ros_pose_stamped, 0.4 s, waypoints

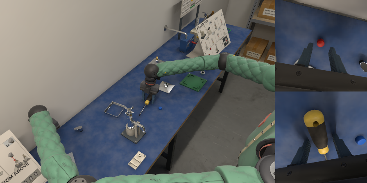R 760 -120 15, -4 20 -98, -98 -19 0, 54. L 985 433 46, 0 -1 -100, -2 -100 1, 38. Base. Camera 232 652 965, 45 -57 -68, -80 -60 -3
right_pose: {position: {x: 0.7597, y: -0.1198, z: 0.0155}, orientation: {x: -0.768, y: 0.632, z: 0.079, w: 0.068}}
right_gripper: {position: 0.0537}
left_pose: {position: {x: 0.9847, y: 0.4333, z: 0.0461}, orientation: {x: 1.000, y: -0.008, z: 0.002, w: 0.003}}
left_gripper: {position: 0.0383}
base: {forward: 0.0000, left: 0.0000, turn_left: 0.000}

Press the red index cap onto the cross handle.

right_pose: {position: {x: 0.7601, y: -0.1210, z: 0.0229}, orientation: {x: -0.768, y: 0.632, z: 0.079, w: 0.069}}
right_gripper: {position: 0.0536}
left_pose: {position: {x: 0.9842, y: 0.4330, z: 0.0449}, orientation: {x: 1.000, y: -0.008, z: 0.001, w: 0.003}}
left_gripper: {position: 0.0343}
